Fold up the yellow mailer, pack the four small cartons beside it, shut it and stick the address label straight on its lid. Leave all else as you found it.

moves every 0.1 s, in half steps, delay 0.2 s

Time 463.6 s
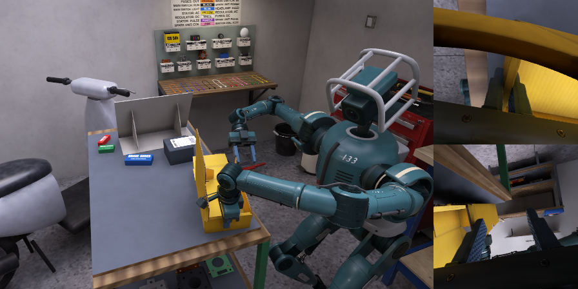C529 R530663506514553416598507521056e572642608 L511676434496598517481482596008e579618390

R450498480
R454500472
R464504464e459480474
R475506456
R486506450
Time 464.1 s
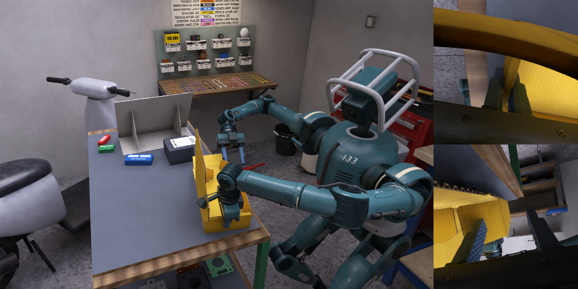C529 R519663500515553416597506521056e560638602 L511676434496598517481482596008e579618390

R498510448
R506510447
R511510449e475486479
R509508461
R508504474500500500497
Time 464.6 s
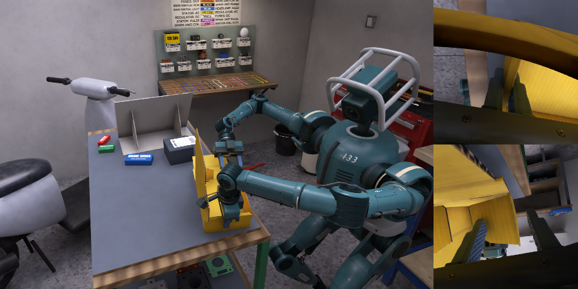C529 R519665486514553416598507521057e551635595 L511676434496598517481482596008e579618390

R503502486
R499502496500500500497
hold
R498502501500500500497
hold
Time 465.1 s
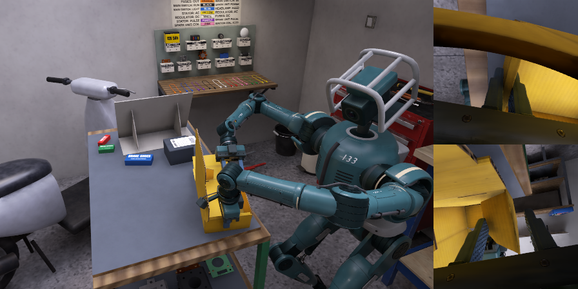C529 R520666482514553416598507521051e549634593 L511676434496598517481482596008e579618390

R499500498500500500497
hold
R499500498500500500497
hold
R498502501500500500497
